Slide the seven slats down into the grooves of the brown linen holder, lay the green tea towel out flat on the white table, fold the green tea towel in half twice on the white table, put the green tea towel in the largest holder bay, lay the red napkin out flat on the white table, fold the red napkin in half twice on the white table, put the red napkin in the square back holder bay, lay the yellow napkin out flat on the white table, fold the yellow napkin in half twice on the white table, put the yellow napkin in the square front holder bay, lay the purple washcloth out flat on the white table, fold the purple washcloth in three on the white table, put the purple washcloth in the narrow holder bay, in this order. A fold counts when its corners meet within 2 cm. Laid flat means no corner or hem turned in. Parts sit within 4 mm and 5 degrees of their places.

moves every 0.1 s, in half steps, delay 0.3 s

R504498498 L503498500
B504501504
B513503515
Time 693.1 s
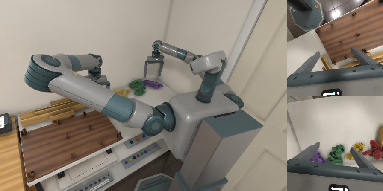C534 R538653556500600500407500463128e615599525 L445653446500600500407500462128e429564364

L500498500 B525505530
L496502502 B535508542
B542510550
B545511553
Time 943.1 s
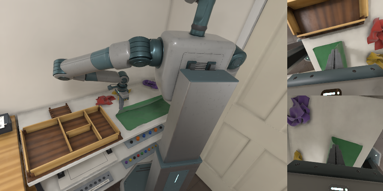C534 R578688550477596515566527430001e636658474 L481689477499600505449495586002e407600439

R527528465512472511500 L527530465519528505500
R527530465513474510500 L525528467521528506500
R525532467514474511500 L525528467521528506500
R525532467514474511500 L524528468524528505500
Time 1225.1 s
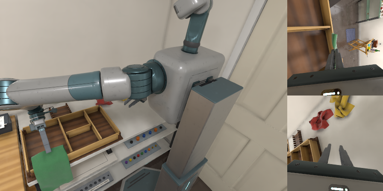C534 R489695499445582517584554510034e601675464 L399691377543570444543429444004e398585358

hold
hold
hold
hold
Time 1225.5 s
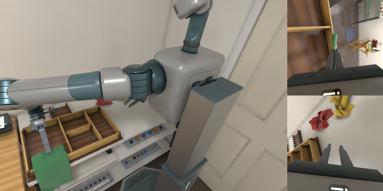C534 R489695499445582517584554510034e601675464 L399691377543570444543429444004e398585358

hold
hold
hold
hold
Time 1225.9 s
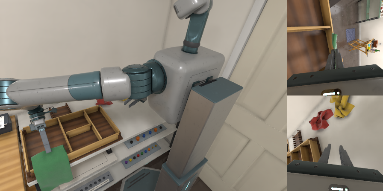C534 R489695499445582517584554510034e601675464 L399691377543570444543429444004e398585358

hold
hold
hold
L500500503
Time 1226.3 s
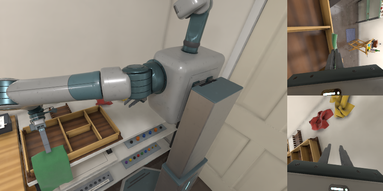C534 R489695499445582517584554510034e601675464 L399691377543570444543429444004e398585358

L498504506
L493508512502500501500
L488512519503500502500
L486516522505500504500
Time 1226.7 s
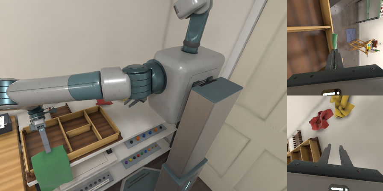C534 R489695499445582517584554510034e601675464 L399691377543570444543429444004e398585358

L485518523506500505500
L483520525506500505500
L482520527506500505500
L482522527506500505500
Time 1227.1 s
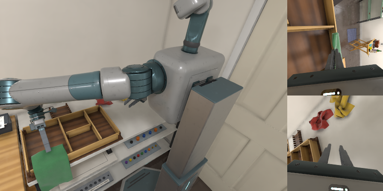C534 R489695499445582517584554510034e601675464 L397693380542572445544430443004e398587361

L482522527508500506500
L482520527510500507500
L482520527514500511500
L482520527517500513500
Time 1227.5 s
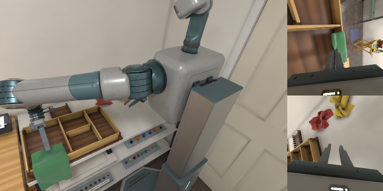C534 R489695499445582517584554510034e601675464 L394697384541574447545433441004e398589365

L484522528521500516500
L484522528522500517500
L483522529522500517500e499490482
L481522528522500517500
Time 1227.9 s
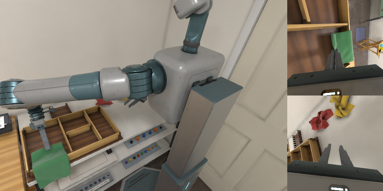C534 R489695499445582517584554510034e601675464 L390701389536581454549441436004e398590365

L481520528522500517500
L482516527519500515500
L481512528517500513500
L479508527516500512500
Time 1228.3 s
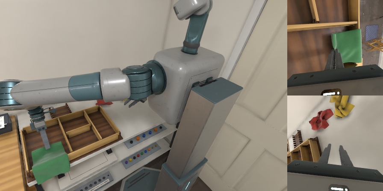C534 R489695499445582517584554510034e600676464 L386706394528589464554455429004e398589362

L481506528514500511500
L481504528513500510500
L483502529511500508500
L481502528511500508500
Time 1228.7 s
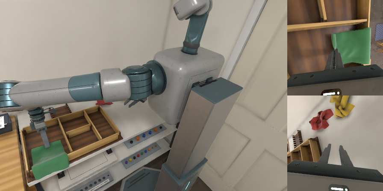C534 R489695499445582517584554510034e600676464 L383708399521594473557466425004e398588360

L482502527511500508500
L487502520510500507500
L492502514508500506500
L497500508
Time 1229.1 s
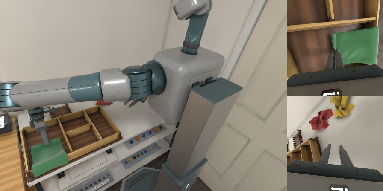C534 R489695499445582517584554510034e600676464 L379709403516596479559473423004e398588359

hold
hold
hold
hold
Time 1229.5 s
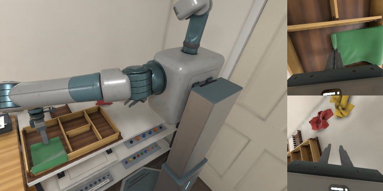C534 R489695499445582517584554510034e600676464 L377709406514598483559478423004e399589359

L502498504
L501498506502500501500
L496498512
L493498515503500502500
L491498518503500502500
L490498520505500504500
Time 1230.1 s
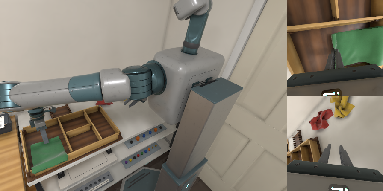C534 R489695499445582517584554510034e600676464 L377710406513598483559478422004e399589359

L490498523505500504500
L490500523505500504500
L490500523505500504500
L490500523505500504500
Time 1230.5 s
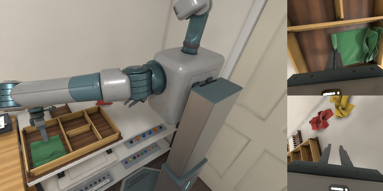C534 R489695499445582517584554510034e600676464 L375710410512598485560481422004e398589361

L490500523
L490500523505500504500
L489500522
L489500522505500504500
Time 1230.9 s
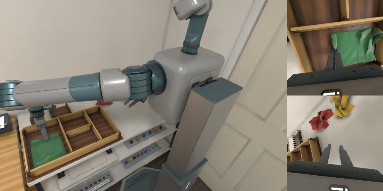C534 R489695499445582517584554510034e600676464 L373710413511599487560483422004e398590363

L489500522
L489500522503500502500e500502523
L487500520503500502500
L487500520505500504500
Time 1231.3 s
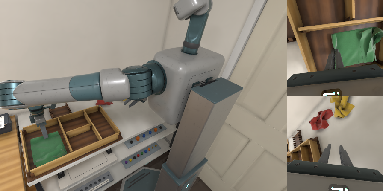C534 R489695499445582517584554510034e600676464 L371710417509599489560485421004e398591365

L486500522
L486500522505500504500
L487502520
L488502519
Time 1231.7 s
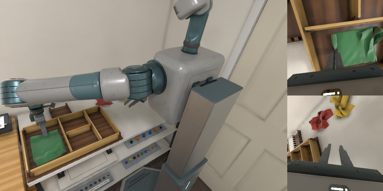C534 R489695499445582517584554510034e600675464 L368710420508599490560487421004e398591368

L491502516502500504500
L494500511
L498500506
hold
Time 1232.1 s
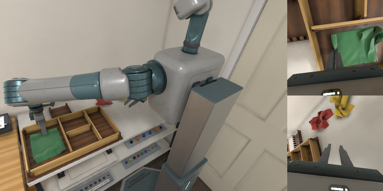C534 R489695499445582517584554510034e600675464 L366710424507599492561489421004e398592371

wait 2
L504496498498500499500
L504488495495500496500
L506474492490500493500
L508462489487500490500
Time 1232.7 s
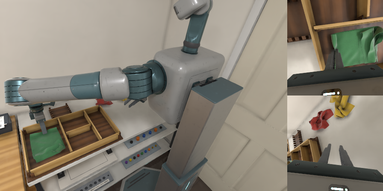C534 R489695499445582517584554510034e600675464 L365710425506599492561490421004e398592372

L510452487484500488500
L511446486481500485500
L512444484479500484500
L512444484479500484500
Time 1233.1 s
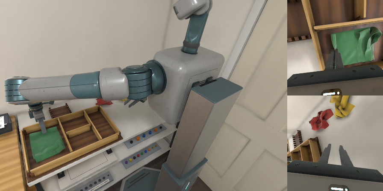C534 R489695499445582517584554510034e600675464 L366707424510599488560485422004e398591374

L513446483480502487500
L516448479480502487500
L518450476481500488500
L521452473483500487500
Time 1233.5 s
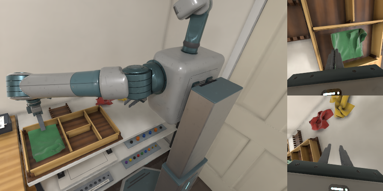C534 R489695499445582517584554510034e600675464 L367699422518596478558471424004e398588378

L521454473484500488500
L521454473484500488500
L522454471483500487500
L522454471483500487500
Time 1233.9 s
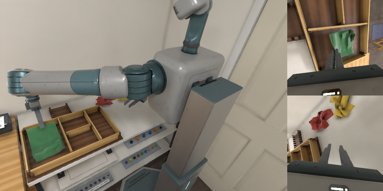C534 R489695499445582517584554510034e600675464 L369691418525591468556459427004e397586380

L522456471484500488500
L522458471484500491500e499486512
L522462471486500492500
L525464471489500492500
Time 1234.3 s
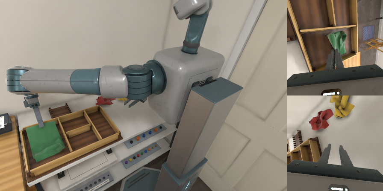C534 R489695499445582517584554510034e600675464 L373683413531586460552449432004e397584381

L525468471490500493500
L523470470492500494500
L523472470492500494500
L525472471492500494500
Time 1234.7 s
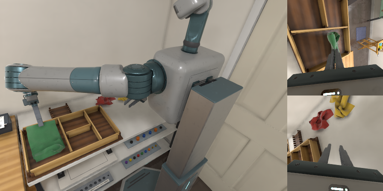C534 R489695499445582517584554510034e601675464 L376677409536581453549441436004e397581380

L523470473492500494500
L523470473492500494500
L522472474494500495500
L521476476494500495500
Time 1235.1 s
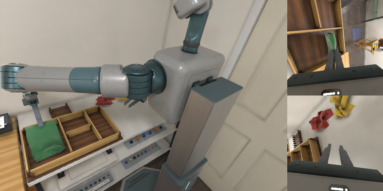C534 R489695499445582517584554510034e601675464 L379673404538577450547437438004e396579376

L519478479
L517480481495498496500
L516482482
L515484484497500498500
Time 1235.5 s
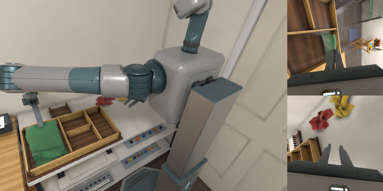C534 R489695499445582517584554510034e601675464 L383669400541574447545433441004e396577372

L515484484497500498500
L514484485497500498500
L511486488
L510490493
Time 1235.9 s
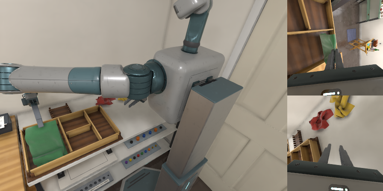C534 R489695499445582517584554510034e601675464 L385666397542573446544431442004e396576369

L508492496498500499500
hold
L504496498
hold
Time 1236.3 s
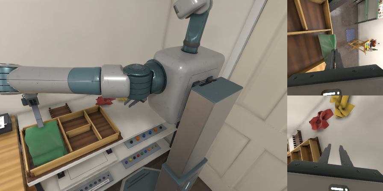C534 R489695499445582517584554510034e601675464 L386664395543572445543430443004e396575367

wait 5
L500500503
L497504508502500501500
L492508514
L487512520502500504500
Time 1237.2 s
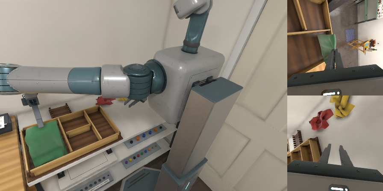C534 R489695499445582517584554510034e601675464 L387664394543571445543430443004e396575367

L485516526502500504500
L484516528504500505500
L483518529505500504500
L481518528505502504500
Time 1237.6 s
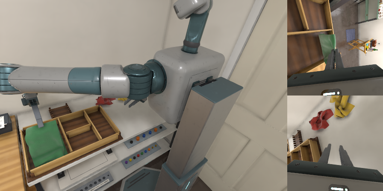C534 R489695499445582517584554510034e601675464 L385665396543572445544431443004e396576369

L482520527505500504500
L482520527506500505500
L483522525508500506500
L483524525508502506500
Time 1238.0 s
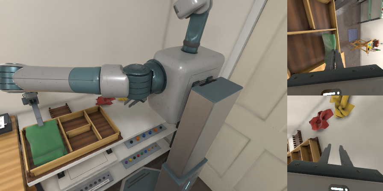C534 R489695499445582517584554510034e601675464 L382669401541574447545433441004e396579374

L485528523510502507500
L485530523508500509500e503508522
L486530522511500508500
L487528523511500508500
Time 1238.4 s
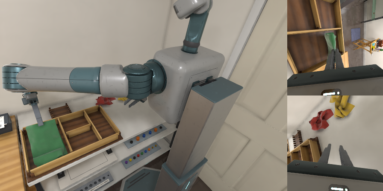C534 R489695499445582517584554510034e601675464 L379672405540577449546436439004e397581378

L487528523511500508500
L487530523511500508500
L486532522513500510500
L486532522513500510500
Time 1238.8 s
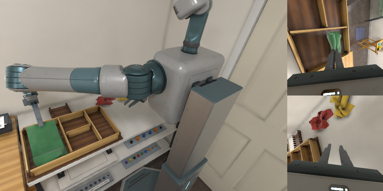C534 R489695499445582517584554510034e601675464 L376678409536581453549441436004e397582381

L486532522513500510500
L487532520513500510500
L489532522514500511500
L491532518514500511500
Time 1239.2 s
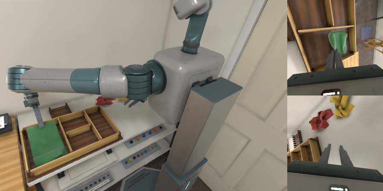C534 R489695499445582517584554510034e600675464 L372684413531586459552449432004e397584382

L489532517514500511500
L488532516514500511500
L488532516516500512500
L489532517516500512500
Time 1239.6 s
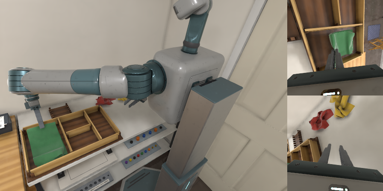C534 R489695499445582517584554510034e600675464 L370690417527590466554457428004e397586381

L489532517516500512500
L491530516514500511500
L491528516513500510500
L492526514511500508500
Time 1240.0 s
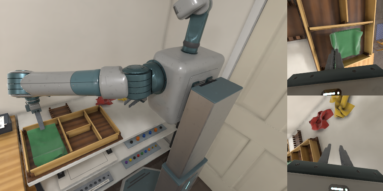C534 R489695499445582517584554510034e600675464 L367696420521594473557466425004e398588379

L493526512510500507500
L493524512508500506500
L493524512508500506500
L493524512508500506500
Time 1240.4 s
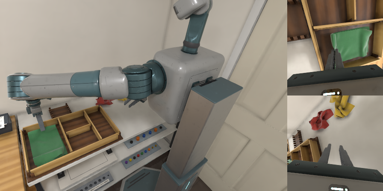C534 R489695499445582517584554510034e601675464 L366702423515597480558475423004e398590377

L495524514508500506500
L496520512508500506500
L496516509506500505500
L498512506505500504500
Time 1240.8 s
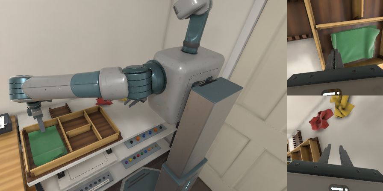C534 R489695499445582517584554510034e601675464 L364706425512598485559480422004e398592378

hold
hold
hold
L504494498498500499500
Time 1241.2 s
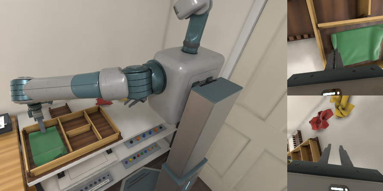C534 R489695499445582517584554510034e600675464 L363709426510599488560484421004e399594378

L506486495497500498500
L510470490492500494500
L514458485487500490500
L517448481484500488500
L519444479480500487500
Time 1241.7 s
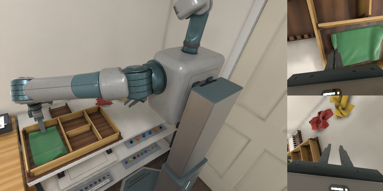C534 R489695499445582517584554510034e600675464 L363709426510599488560484421004e399594378

L518442476480500487500e498478529
L521442476480500487500
L522442474483500487500
L523446470483500487500
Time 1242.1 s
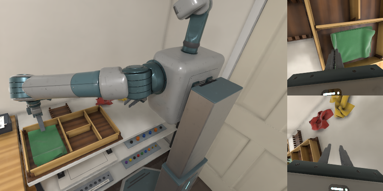C534 R489695499445582517584554510034e600675464 L365702424516597480559474423004e398591379

L524446468483500487500
L525446467483500487500
L527446468484500488500
L527446468484500488500
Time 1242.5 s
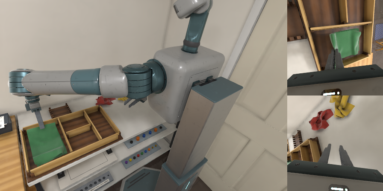C534 R489695500445582517584554510034e601675463 L368693419523593470556462426004e398587381

L528448466483500489500
L527448468483500489500
L527452468486500489500
L528454466487500490500
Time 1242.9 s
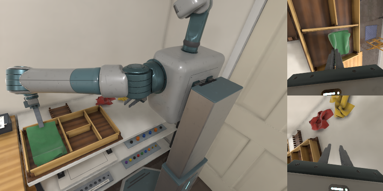C534 R489695499445582517584554510034e601675463 L372685414530588462553452430004e397583380

L530458465489500492500
L530462465490500493500
L530464465490500493500
L528464463490498493500
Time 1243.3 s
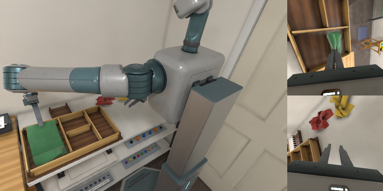C534 R489695499445582517584554510034e601675463 L376677409535582455550443435004e397581377

L530464465492500494500
L528464463492500494500
L530466465492500494500
L528466463492500494500
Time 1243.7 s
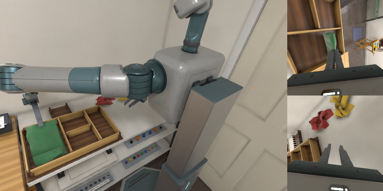C534 R489695499445582517584554510034e601675463 L380671403538578451547438438004e396578372

L527468468492500494500
L526470469e499486482
L523476473495498496500
L521478476
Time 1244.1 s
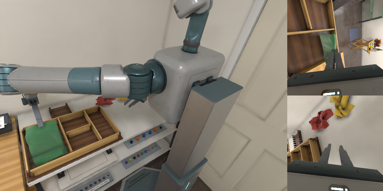C534 R489695499445582517584554510034e601675463 L385666397540575447545434440004e396576367

L520480477497500498500
L520480477
L520480477497500498500
L520480477
